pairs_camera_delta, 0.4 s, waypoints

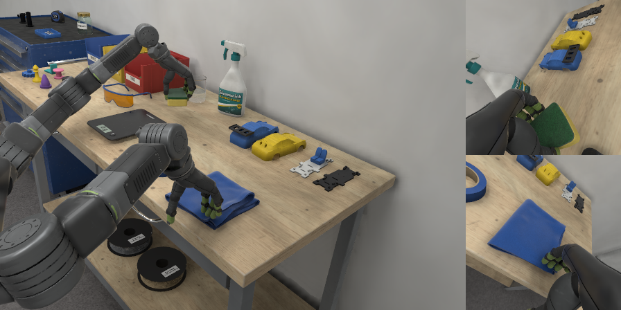R -98 131 909, -19 90 39, 74 -13 66, 80, tips 15 -1 124, 21 94 126, 4 94 126, -13 95 121, -28 96 107. L -181 -198 1367, -9 87 48, -98 1 -20, 48, tips 16 -9 125, 21 -73 126, 4 -71 126, -13 -68 122, -28 -67 109. Camera 595, 8 -88 -47

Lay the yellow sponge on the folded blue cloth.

R: position x=+3 y=-15 z=-10 rotation rx=+0.2 ry=+0.2 rz=-0.3 grip=+1 thumb thumb_x=+0 thumb_y=+0 thumb_z=+0 index index_x=+0 index_y=+0 index_z=+0 middle middle_x=+0 middle_y=+0 middle_z=+0 ring ring_x=+0 ring_y=-1 ring_z=+0 little little_x=+0 little_y=+0 little_z=+0 | L: position x=+11 y=+22 z=-51 rotation rx=-0.8 ry=+4.8 rz=+2.4 grip=-15 thumb thumb_x=-1 thumb_y=-7 thumb_z=+0 index index_x=+0 index_y=+3 index_z=-1 middle middle_x=+0 middle_y=+2 middle_z=-1 ring ring_x=+0 ring_y=+2 ring_z=+0 little little_x=+0 little_y=+0 little_z=+0
